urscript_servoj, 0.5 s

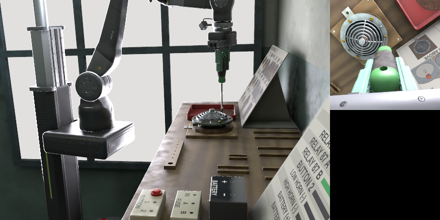R joints -8 30 67 0 82 -153, 589 5 220, 0 0 -100, 34 94 0, 31. Torso joints 424. Base. Camera 893 -1253 378, -38 90 -23, 92 38 -4
servoj([-0.1331, 0.5282, 1.1751, 0.0009, 1.4347, -2.6638])
rq_move(182)
set_torso([0.424])
set_base([0.000, 0.000, 0.0000])

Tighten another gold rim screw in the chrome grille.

servoj([-0.1307, 0.5215, 1.1941, -0.0014, 1.4229, -1.5778])
rq_move(205)
set_base([0.000, 0.000, -0.0001])
